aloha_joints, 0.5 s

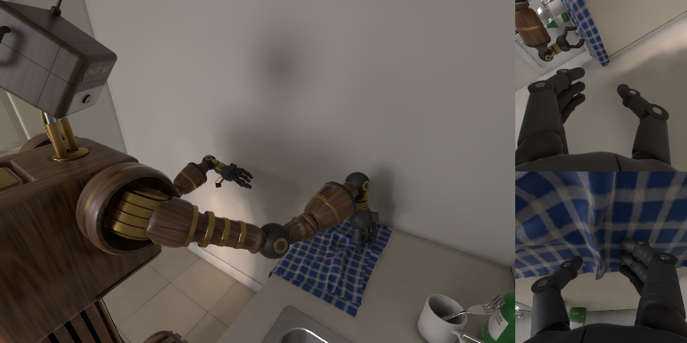R joints 50 35 54 9 -104 -22, 618 -634 935, -1 -25 -97, 100 -5 0, 56, tips 0 -38 145, 23 37 147, 0 36 146, -23 37 147. L joints 36 -11 71 -118 85 79, 665 -77 982, 13 -95 -28, 48 30 -82, 49, tips 0 34 145, 23 -33 147, 0 -32 147, -23 -33 147. Torso joints 729. Camera -137 -731 1569, 72 53 -45, 59 -81 -2
[0.624, -0.184, 1.247, -2.052, 1.478, 1.377, 0.39, 0.000, 0.034, 0.145, 0.023, -0.033, 0.147, 0.000, -0.032, 0.147, -0.023, -0.033, 0.147, 0.876, 0.619, 0.951, 0.155, -1.810, -0.388, 0.44, 0.000, -0.038, 0.145, 0.023, 0.037, 0.147, 0.000, 0.036, 0.146, -0.023, 0.037, 0.147, 0.729]

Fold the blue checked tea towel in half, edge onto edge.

[0.624, -0.184, 1.247, -2.052, 1.478, 1.376, 0.39, 0.000, 0.034, 0.145, 0.023, -0.033, 0.147, 0.000, -0.033, 0.147, -0.023, -0.033, 0.147, 0.876, 0.619, 0.950, 0.154, -1.810, -0.389, 0.35, 0.000, -0.029, 0.144, 0.023, 0.032, 0.146, 0.000, 0.031, 0.146, -0.023, 0.031, 0.146, 0.729]
